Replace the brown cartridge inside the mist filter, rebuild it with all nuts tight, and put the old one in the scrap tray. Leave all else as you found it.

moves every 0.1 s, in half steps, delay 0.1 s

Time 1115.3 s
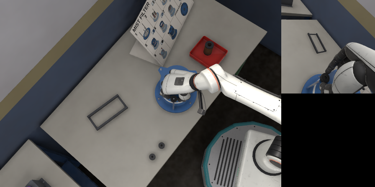C571 R505812347500600500404500528017t522540676i522593678m509563599r486559587l470557579e624743285

hold
Rm500500501
Rt500500501m500500503r500498504l500500502
Ri499500500r500497505l499500504
Rt500498501i499502500m500500503r500498505l500500502
R500500500m500500503l500500502
Ri500501500l501499502
R502502501m500500502
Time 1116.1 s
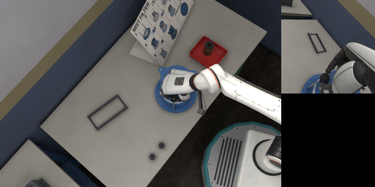C571 R505812347500600500404500528020t521538677i521596678m509562603r486557593l469557582e624743285

Rm500499502r500500501
Rl500499501
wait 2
R502500501
R502502499
hold
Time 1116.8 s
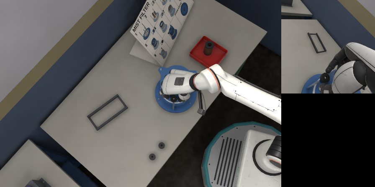C571 R506813347500600500404500528020t521538677i522596678m509561605r486557594l469555585e624743285

R500500500
R500500500
hold
hold
R500502500
hold
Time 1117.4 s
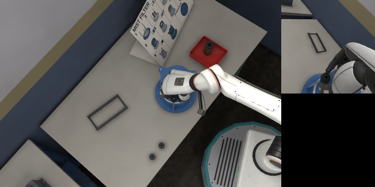C571 R505813347500600500404500528020t521538677i522596678m509561605r486557594l469555585e624743285

hold
hold
R502498501
R502496501
R502494501
hold
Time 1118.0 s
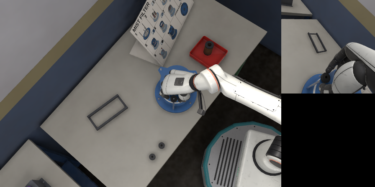C571 R505813347500600500404500528020t521538677i522596678m509561605r486557594l469555585e624743285

R502496501
R501496498
R501496498
hold
hold
Rt500503500i500497500
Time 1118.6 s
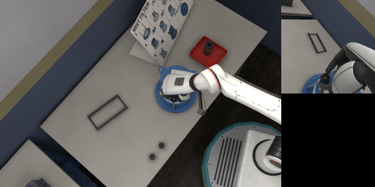C571 R505812347500600500404500528019t521538677i522596678m509561605r486557594l469555585e624743285

Rt500506500i500495500
hold
Rt500505500i500495500
Rt500500499i500495500
Rt500499500i500495500
Rt500504499i500497499r500501499
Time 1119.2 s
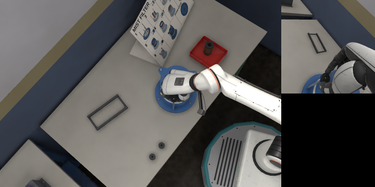C571 R505812347500600500404500528012t522543677i522590679m509561605r486557594l469555585e624743285

Rt501509498i501493497m500500497r500501497l501501497
Rt501513497i502489496m500499495r500500496l501501496
R502498501r500500496
Rm500500495r500500496l501501496
Rm500500495r500500496
Rr499500496l501501497
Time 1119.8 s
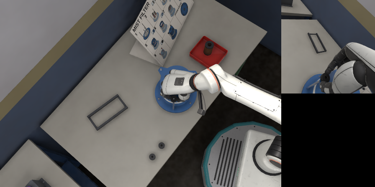C571 R505812347500600500404500528010t522544676i522589678m509561599r486557588l470557579e624743285

Rm500500496r499501496l500501497
Rm500500496r500501496l500501497
hold
Rm500501496r500501496l500501497
hold
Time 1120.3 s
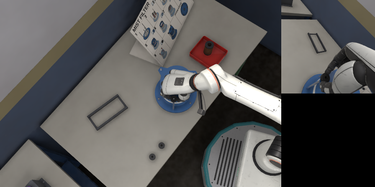C571 R505812347500600500404500528010t522544676i522589678m510561593r486558583l470558575e624743285

hold
Rm500502498r499502499l500501499
hold
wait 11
R502498501500506500500
R502498501500518500500
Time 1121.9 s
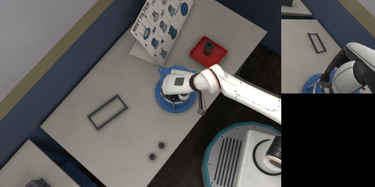C571 R505812347500600500404500529011t522544676i522589678m510564589r486560580l469560573e624744285

R502498501500528500500
R500498500500530500500
R500498500500528500500
R502498501500528500500
R502498501502528499500t505511497r500501499
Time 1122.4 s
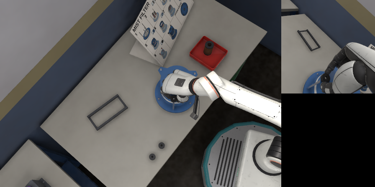C571 R505812347500600499414500552011t518544676i523589678m510564589r486560580l469560573e627744284

R502498501502528499500
R502498499500528500500t508512497
R500498500500494500500
hold
hold
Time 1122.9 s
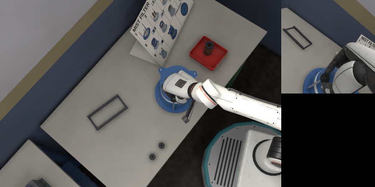C571 R505812347500600500421500561011t519544676i523588677m510564589r486561579l469560572e627744284

Ri500491498
hold
R500500500500500500500t505509498i501493498
Rt502503499i501498499
Rt500499500i501501500
Rt500499500i500501500
Rt500498500i500502500
Rt501498500i500502500
Rt501497500i500503500
Ri500502500
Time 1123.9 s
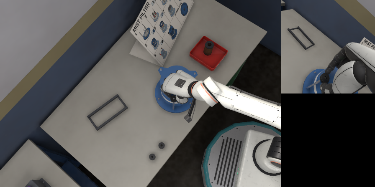C571 R505812347500600500420500560016t519541676i522591678m510564589r486561579l469560572e627744284

Rt501498500m500499504r500499502l500499502
R502498501i499501500m500498509r500496505l501497507
Rt501499500i499501500m499497511r500497508l500498505
Ri499501500m499497507r500499505l501498507
Ri500501500m499498505r500500503l501499506
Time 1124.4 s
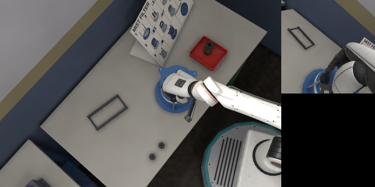C571 R505812347500600500420500560018t520538676i522594678m509561599r486557586l469557578e627744284

Rt501500500m500500503r500500503l501498504
Rm500501503l500500502
Rr500500503l501500502
Rm500501502r500500503
Rm500501502r500500503
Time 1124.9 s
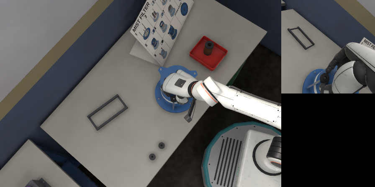C571 R505812347500600500420500560018t521538676i522595678m509560603r486557591l470556584e627744284

Rm500501502r500500503
Rm500501502
hold
R501500498500498500500
hold
R500498500500498500500
R502498501
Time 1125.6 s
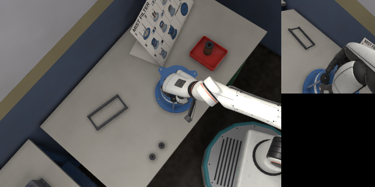C571 R505812347500600500420500560019t521538676i522595678m509561605r486557594l470556585e627744284

hold
hold
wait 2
R501498498
hold
hold
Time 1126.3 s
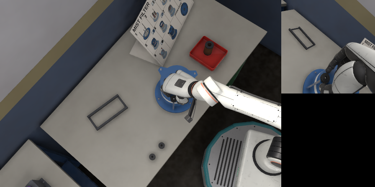C571 R505812347500600500419500559019t521538676i522595678m509561605r486557594l470556585e627744284

hold
Rt500504500i499497500
hold
Rt500504500i500496500
Rt500503500i500496500
Rt500499500i500496500
Ri500496500
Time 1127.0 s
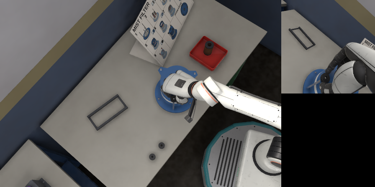C571 R505812347500600500419500559013t521542677i522591678m509562605r486557594l470556585e627744284

Rt500502499i500498499
Rt501507498i501494498m500500497r500500497l500500497
R502500501t501507499m500499495r500500496
Rr500500496l501500496
Rm500500495r500500496l501501496
Rm500500495r500500496
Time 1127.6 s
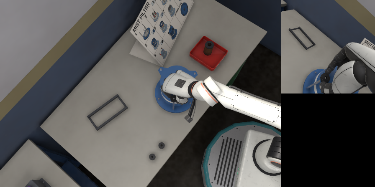C571 R505812347500600500419500559011t522543676i522590678m509561600r486557589l470556580e627744284

Rr500501496l500501497
Rm500500496r500501496l500501497
Rt500507499i500494499m500500496r500501496l500501497
Rm500500496r500501496l500501497
Rt500507498i501493498m500501496r499501497l500501497
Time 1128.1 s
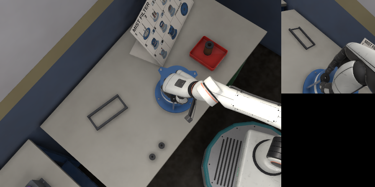C571 R505812347500600500419500559011t521543677i521590678m510561593r486558583l470558575e627744284

Ri501493498r499501497l500501497
Rm500502498r499502498
Rt501508498m500502498
Ri501493498r500502499
Ri501492498
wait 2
R500500500500504500500t500509498
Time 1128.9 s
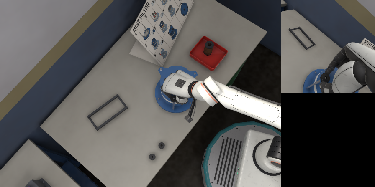C571 R505812347500600500419500559013t522543676i522590678m510564589r486561580l469559572e627744284

R500500500500512500500i501491498
R500500500500520500500t501509498
R500500500500522500500t501510498
R502498501500520500500t502511498i501491498
R502498501500520500500t503511498
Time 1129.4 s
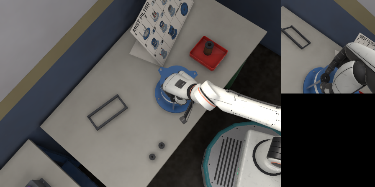C571 R505812347500600500430500572012t520543676i522589678m510564589r486561580l469559572e627744285

R502500501500522500500
R500500500501522498500
R500500500501520498500
R500500500500520500500
R500500500500522500500t505510497
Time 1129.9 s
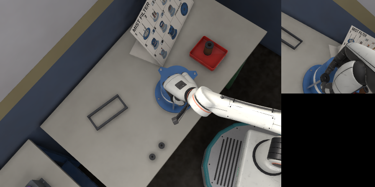C571 R505812347500600500446500584011t518544676i522589678m510564589r486561580l469559572e625743286

R500500500501522498500
R500500500501520498500
R500500500500522500500t507510498
R502500501500522500500
R500498500500490500500
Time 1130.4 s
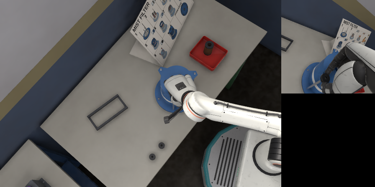C571 R505812347499600500465500593011t518544676i522589678m510564589r486561580l469559572e622743288

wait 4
Rt503505499i500496499
Rt499500500i500499500
Rt500499500i500501500
Rt501498500i500502500
Rt501498500i500502500
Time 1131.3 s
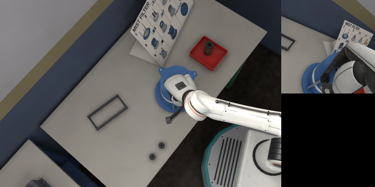C571 R505812347500600500457500590014t518542676i522590678m510564589r486561580l469559572e623743287

R502500501t501497500i500503500
Ri500503500
Rm500500503r500499502l500499502
Rt501499500r500497504
Rm500498507r500497504l500499502
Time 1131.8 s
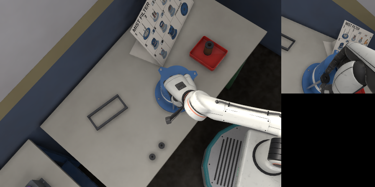C571 R505812347500600500457500590019t520539676i522594678m510564590r486560581l469558573e623743287

Ri500501500m499498506r500498504l500499502
Rm499499506l501499502
Rm500499504r500500503l501500502
Rm500500503r500500503l501500502
Rm500500503l500500502
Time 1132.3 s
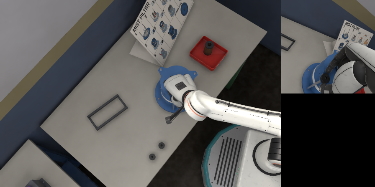C571 R505812347500600500457500590019t520538676i522595678m509561598r486557586l469557576e623743287

Rm500500503r500500503l500500502
Rm500500503r500500503l500500502
Rt501500500m500500503r500500503l501500502
Rr500500503l500500502
Rl500500502
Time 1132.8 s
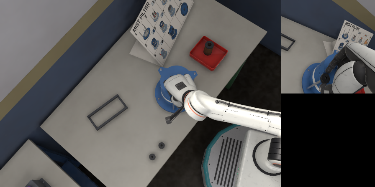C571 R505812347500600500457500590019t521538676i522595678m509561603r486557591l469557580e623743287

Rm500501501l500500502
Rr500500501
Rm499500501l501499502
hold
hold
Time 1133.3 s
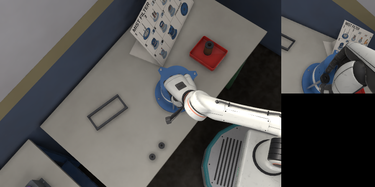C571 R505812347500600500457500590019t521538676i522595678m509561604r486557593l470556583e623743287

Rt500502500i499498500m500500501r500500501l500499502
Rt500504500i499495500
Rt500504500
Rt500504500i500494500
Rt500499500i501494500
